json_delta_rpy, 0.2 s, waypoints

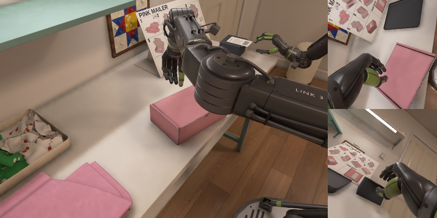R 417 -602 82, 92 -1 -38, 38 -2 92, 31, tips 16 25 124, 21 71 125, 4 71 125, -12 72 122, -28 73 109. L 562 -20 153, -19 24 -95, -58 75 31, 10, tips 15 -34 125, 21 -59 125, 4 -60 125, -13 -60 122, -28 -62 109. Base. Camera 274 599 596, 38 -67 -64, -87 -50 0

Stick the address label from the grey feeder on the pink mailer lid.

{"right": {"position": {"x": 1.2, "y": -13.2, "z": -2.9}, "rotation": {"roll": -1.0, "pitch": -4.3, "yaw": -2.0}, "grip": 0.24, "thumb": {"thumb_x": -0.4, "thumb_y": 3.1, "thumb_z": -0.8}, "index": {"index_x": 0.0, "index_y": -3.1, "index_z": -0.6}, "middle": {"middle_x": 0.0, "middle_y": -2.3, "middle_z": -0.6}, "ring": {"ring_x": 0.0, "ring_y": -0.7, "ring_z": 0.0}, "little": {"little_x": 0.1, "little_y": -0.8, "little_z": 0.0}}, "left": {"position": {"x": -0.2, "y": 0.3, "z": 0.1}, "thumb": {"thumb_x": 0.1, "thumb_y": -0.1, "thumb_z": 0.0}, "index": {"index_x": 0.0, "index_y": -0.1, "index_z": 0.0}, "middle": {"middle_x": 0.0, "middle_y": 0.6, "middle_z": -0.1}, "ring": {"ring_x": 0.0, "ring_y": 0.1, "ring_z": 0.0}, "little": {"little_x": 0.0, "little_y": 0.1, "little_z": 0.0}}, "base": {"forward": -0.1, "left": -0.2, "turn_left": 0.0}}
